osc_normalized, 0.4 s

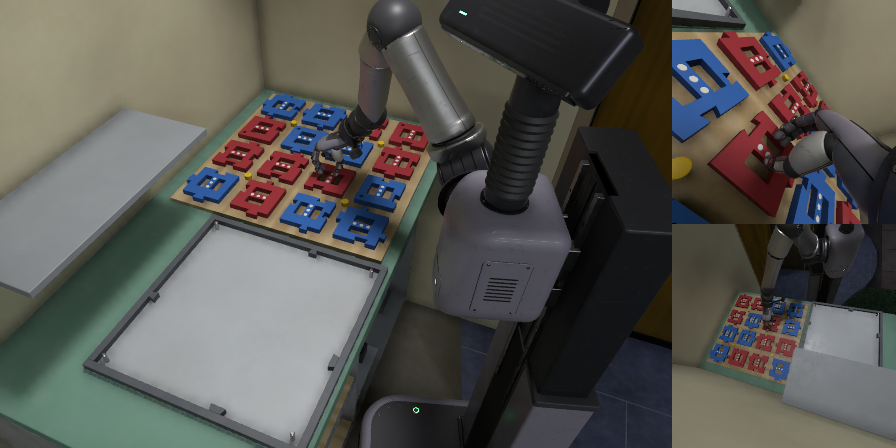R 339 -432 869, 0 0 -100, 95 -30 0, 24, tips 13 21 105, 20 58 105, 5 58 105, -8 34 56. Base. Camera 236 582 1655, 6 -72 -69, -100 -9 0

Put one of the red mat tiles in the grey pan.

[-0.026, -0.021, -0.107, -0.012, -0.002, -0.012, 0.40, 0.000, 0.000, 0.000, 0.000, 0.000, 0.000, 0.000, 0.000, 0.000, 0.000, 0.000, 0.000, 0.000, 0.000, 0.000]
